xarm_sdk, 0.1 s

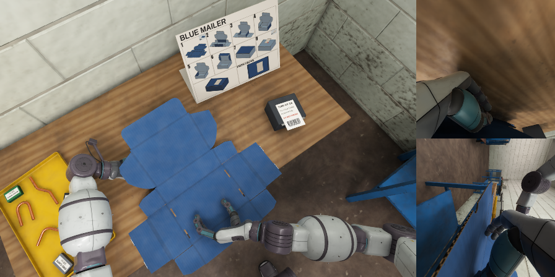R 519 20 20, 87 4 -49, 0 100 7, 91, tips 20 2 153, 30 113 155, 6 114 154. L 784 93 66, -30 -95 0, 23 -7 97, 4, tips 21 -46 153, 30 -70 155, 6 -70 155. Base. Camera 483 57 978, 28 -18 -94, -56 -83 0
right.set_servo_cartesian([518.6, 19.7, 19.7, 171.6, 60.1, 172.8])
right.set_gripper_position(649)
right.move_thumb(19.9, 2.3, 152.9)
right.move_index(29.6, 113.3, 154.7)
right.move_middle(5.9, 113.7, 154.3)
left.set_servo_cartesian([784.4, 92.9, 65.8, 90.0, 13.8, -17.7])
left.set_gripper_position(27)
left.move_thumb(21.4, -45.8, 152.9)
left.move_index(29.9, -70.0, 154.7)
left.move_middle(5.7, -69.9, 154.5)
base.move(0.0, 0.0, 0.0)

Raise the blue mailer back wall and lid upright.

right.set_servo_cartesian([518.6, 19.2, 17.1, 171.6, 59.8, 172.8])
right.set_gripper_position(654)
right.move_thumb(26.0, 1.3, 152.9)
right.move_index(30.8, 113.2, 154.8)
right.move_middle(5.8, 114.1, 154.3)
left.set_servo_cartesian([759.6, 90.9, 64.4, 89.8, 13.9, -17.9])
left.set_gripper_position(28)
left.move_thumb(21.4, -45.6, 153.4)
left.move_index(29.9, -70.1, 154.7)
left.move_middle(5.8, -70.6, 154.5)
base.move(0.0, -0.1, 0.0)
